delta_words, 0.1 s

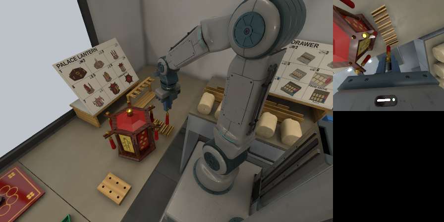R 12 506 547, -1 100 0, 75 0 67, 14. Base. Camera 1525, 1 70 72, 100 -1 0

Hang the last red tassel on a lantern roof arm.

R right 6 near 51 tipnear 1 cw 5 close 14 B500500500
